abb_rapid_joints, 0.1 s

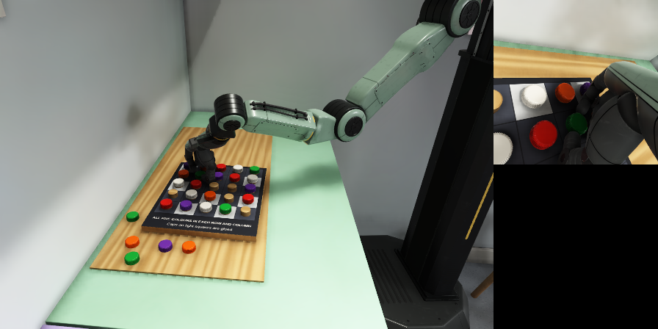R joints -21 43 65 -36 -96 68, 767 143 25, 0 0 -100, 58 -81 0, 17, tips 22 31 128, 23 81 130, 8 52 81, -13 50 71. Torso joints 539. Base. Camera 672 979 527, -4 -87 -48, -100 4 1
MoveAbsJ [-21.1,43.5,64.6,-35.8,-96.1,67.9], vmax, fine, tool0;
g_MoveTo 16.7;
Set_thumb [22.4,30.9,128.4];
Set_index [23.2,80.9,130.2];
Set_middle [8.1,52.4,80.8];
Set_ring [-13.2,49.8,71.4];
Set_torso [538.8];
Set_base [0.0,0.0,0.0];

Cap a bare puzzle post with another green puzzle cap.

MoveAbsJ [-21.1,43.5,64.6,-35.8,-96.0,67.9], vmax, fine, tool0;
g_MoveTo 19.9;
Set_thumb [22.4,27.7,128.3];
Set_index [23.2,82.1,130.2];
Set_middle [8.1,52.5,80.7];
Set_ring [-13.2,49.9,71.3];
